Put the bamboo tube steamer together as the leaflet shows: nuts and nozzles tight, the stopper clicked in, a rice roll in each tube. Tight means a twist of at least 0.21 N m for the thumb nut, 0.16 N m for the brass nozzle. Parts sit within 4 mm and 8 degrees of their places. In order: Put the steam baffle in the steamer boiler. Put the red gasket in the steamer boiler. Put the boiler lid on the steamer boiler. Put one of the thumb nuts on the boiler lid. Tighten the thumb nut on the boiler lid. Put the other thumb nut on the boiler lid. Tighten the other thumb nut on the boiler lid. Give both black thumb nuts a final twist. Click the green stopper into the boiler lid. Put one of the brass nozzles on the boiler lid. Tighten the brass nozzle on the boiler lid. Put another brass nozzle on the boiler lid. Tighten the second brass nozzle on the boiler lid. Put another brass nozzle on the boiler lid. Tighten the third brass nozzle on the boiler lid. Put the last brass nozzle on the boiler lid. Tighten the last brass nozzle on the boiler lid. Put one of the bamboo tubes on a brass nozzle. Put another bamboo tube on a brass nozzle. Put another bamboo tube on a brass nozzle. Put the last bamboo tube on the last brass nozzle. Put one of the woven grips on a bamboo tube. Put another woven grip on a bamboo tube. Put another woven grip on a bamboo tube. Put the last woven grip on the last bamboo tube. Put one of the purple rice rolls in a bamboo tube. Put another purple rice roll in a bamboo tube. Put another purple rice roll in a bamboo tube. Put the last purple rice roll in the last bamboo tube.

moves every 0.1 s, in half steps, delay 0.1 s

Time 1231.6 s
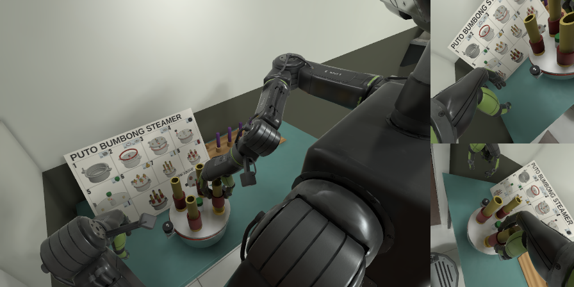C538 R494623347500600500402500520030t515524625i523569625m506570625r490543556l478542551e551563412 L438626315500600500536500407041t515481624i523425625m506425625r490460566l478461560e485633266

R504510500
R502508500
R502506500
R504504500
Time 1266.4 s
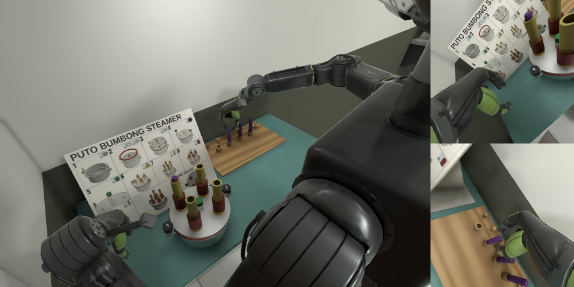C538 R507635448500600499409500542030t515524624i524569625m506569626r490540566l479539559e604572430 L438625315500600500536500407041t515481624i523425625m506425625r490460566l478461560e485633266

R502506500
hold
hold
hold
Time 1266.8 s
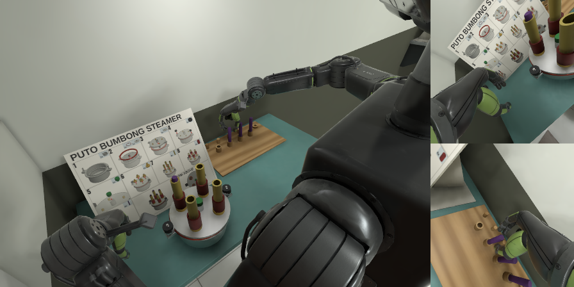C538 R507637448500600499409500542030t515524624i524569625m506569626r490540566l479539559e604573430 L438625315500600500536500407041t515481624i523425625m506425625r490460566l478461560e485633266

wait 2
Rt500511501i500488500m500488500
hold
Rt500511500i500493500m500494500
Rt500503499i499498499m500499499
Rt500504498i499497499m500497498
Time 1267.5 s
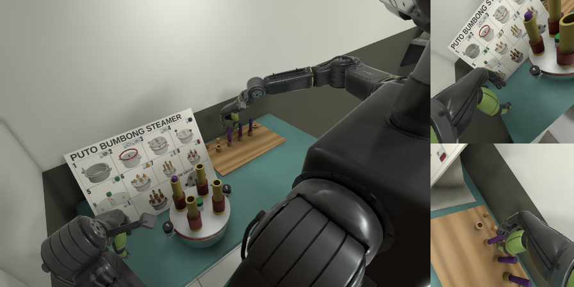C538 R507637448500600499409500542011t515533625i524559626m506560626r490540566l479539559e604573430 L438625315500600500536500407041t515481624i523425625m506425625r490460566l478461560e485633266

Rt501507497i499494498m500493497r500500497l500500498
Rt501508498
Rt501508498r500500497l501500497
Rm500496499r500500497
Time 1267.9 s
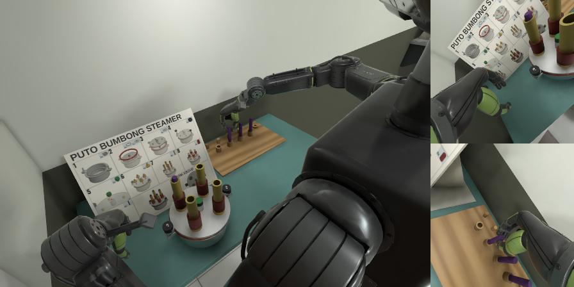C538 R507637448500600499409500542008t515535624i524557625m506558625r490540564l479539558e604573430 L438625315500600500536500407041t515481624i523425625m506425625r490460566l478461560e485633266

Rl501501498
Rr500500497l500500498
hold
Ri499496499r500500497l500500498
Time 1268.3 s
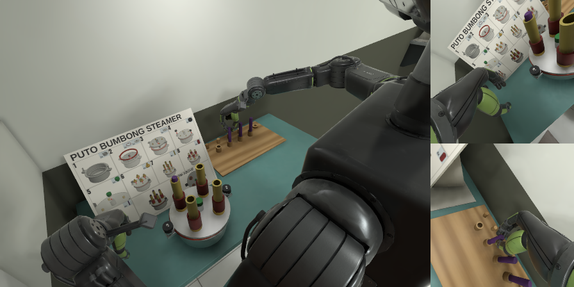C538 R507637448500600499409500542007t515535624i524557625m506558625r490540560l479540555e604573430 L438625315500600500536500407041t515481624i523425625m506425625r490460566l478461560e485633266

R500496498
R500490498r500501498l500501498
R500484498
R502480498t500507498r499501499
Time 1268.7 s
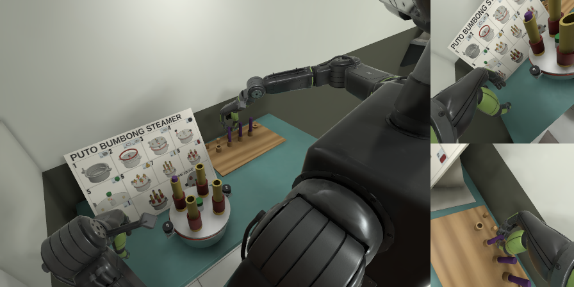C538 R507636448500600499409500542007t515535624i524557625m506558625r490541558l479540553e603573430 L438625315500600500536500407041t515481624i523425625m506425625r490460566l478461560e485633266

R502476498t500505498i500497499m500497499r499501499l500501499
R502472498l500501500
R502470498r500501500e500482502
R502472498t500506499
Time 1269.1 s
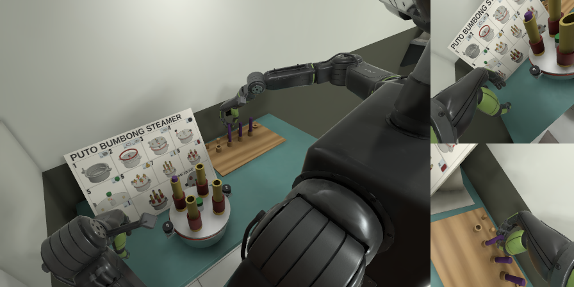C538 R507631448500600499409500542007t515535624i524557625m507558625r490542557l478541552e604571430 L438625315500600500536500407041t515481624i523425625m506425625r490460566l478461560e485633266

R504466496
R504458492
R505452488
R505446484
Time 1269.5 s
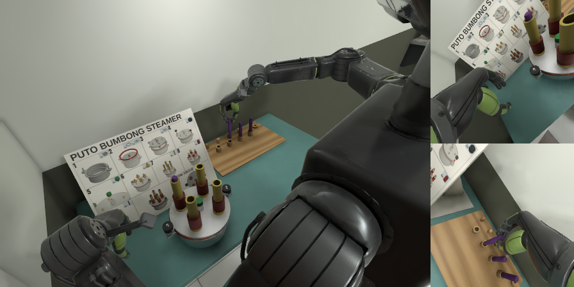C538 R507624447500600499409500542007t515535624i524557625m507558625r490542557l478541552e605567431 L438625315500600500536500407041t515481624i523425625m506425625r490460566l478461560e484634266

R507442478
R507442472
R502446462500498500500
R498452448500496500500e498476500
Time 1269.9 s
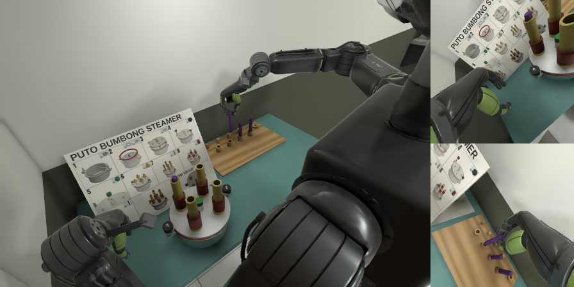C538 R508612442500600499409500542007t515535624i524557625m507558625r490542557l478541552e607563431 L438625315500600500536500407041t515481624i523425625m506425625r490460566l478461560e484634266

R493460436500494500500 Le502498500
R489464430500494500500e484478499
R491474428500494500500
R489466430500494500500t502506498r500500501
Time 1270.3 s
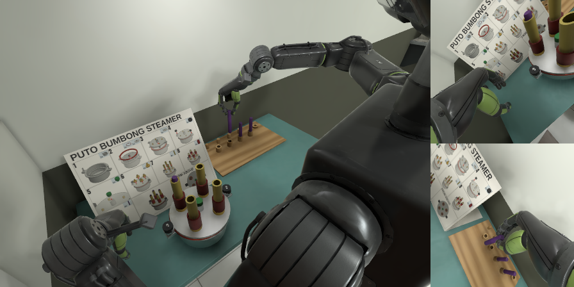C538 R506604429500600499407500538007t515535624i524557625m507558625r490542557l478541552e605559431 L438626315500600500536500407041t515481624i523425625m506425625r490460566l478461560e484634266

R489470430500494500500m499496498
R487468431500494500500
R487466431500494500500t501507498r500501499
R487466431498494500500
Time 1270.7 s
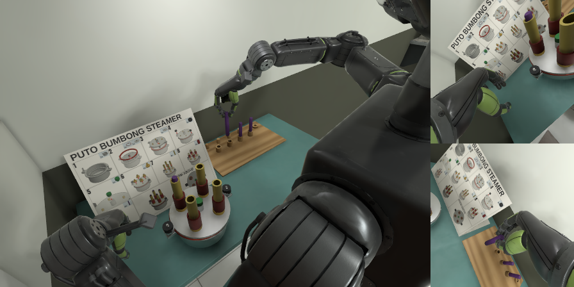C538 R503598414499600500406499534007t516535624i524557625m506557625r490542558l478541552e600555430 L438625315500600500536500407041t515481624i523425625m506425625r490460566l478461560e484634266

R487466433498494500500t500505498m500498499e466472494
R489466434500494500500
R489464432500494500500
R489466432500494500500r500499501
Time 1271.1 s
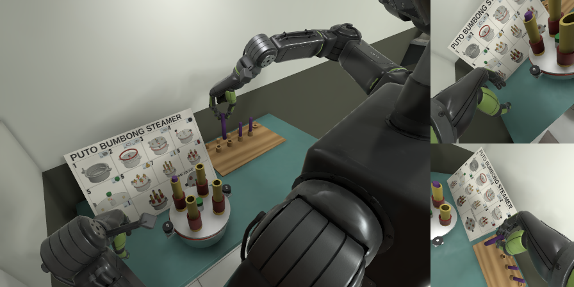C538 R500591399499600500404499529007t515535624i524557625m506557625r490543557l478541552e593549429 L438625315500600500536500407041t515481624i523425625m506425625r490460566l478461560e484634266

R489466430500494502500
R489470430500494500500
R487476431500494500500
R485482429500492500500
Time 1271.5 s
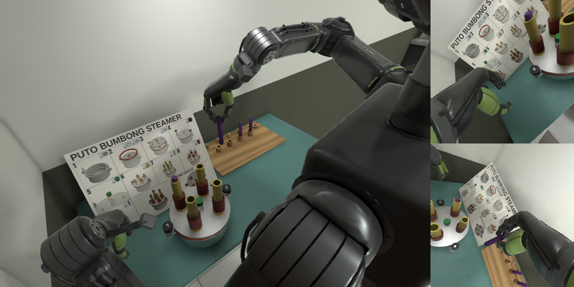C538 R497584384499600500403499525007t515535624i524557625m506557625r490542558l478541552e583544426 L438626315500600500536500407041t515481624i523425625m506425625r490460566l478461560e484634266

R483486427500492500500e449476474
R481488427500492500500
R481490427500492502500
R483488427498490502500
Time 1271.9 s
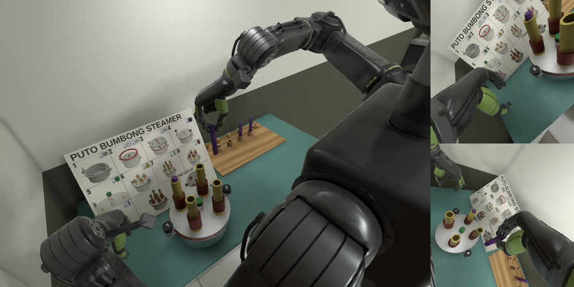C538 R492582369500600500402500519007t515535624i524557625m506557625r490542558l478541552e572539420 L438626315500600500536500407041t515481624i523425625m506425625r490460566l478461560e484634266

R481488429498492500500
R479492429500492500500
R479498431500492502500e450484458
R479500437500494502500
